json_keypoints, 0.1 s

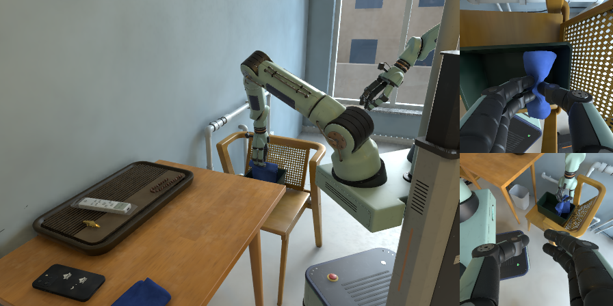R 361 -93 974, 12 61 -78, 97 -23 -3, 26, tips 0 -25 176, 15 23 178, -15 24 178. L 648 272 640, 10 -10 -99, 70 -70 14, 3, tips 0 13 175, 15 -12 177, -15 -13 177. Camera -782 872 1384, 87 -26 -41, -30 -95 -4
{"right": {"points": [346.3, -166.9, 1067.3, 338.6, -88.1, 974.3, 383.6, -98.9, 972.9], "thumb": [0.0, -25.2, 176.5], "index": [15.2, 23.4, 177.8], "middle": [-15.2, 23.7, 178.3]}, "left": {"points": [635.7, 283.4, 758.9, 656.2, 263.7, 641.8, 640.2, 279.8, 638.5], "thumb": [0.0, 13.0, 175.1], "index": [15.2, -12.3, 177.0], "middle": [-15.2, -12.5, 176.8]}}

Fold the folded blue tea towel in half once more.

{"right": {"points": [346.3, -166.9, 1067.4, 338.6, -88.1, 974.3, 383.6, -98.9, 972.9], "thumb": [0.0, -25.1, 176.5], "index": [15.2, 23.5, 177.7], "middle": [-15.2, 24.0, 178.4]}, "left": {"points": [636.5, 282.2, 768.8, 655.7, 263.4, 651.4, 641.7, 277.4, 648.6], "thumb": [0.0, 6.2, 172.1], "index": [15.2, -7.4, 175.0], "middle": [-15.2, -8.6, 175.8]}}
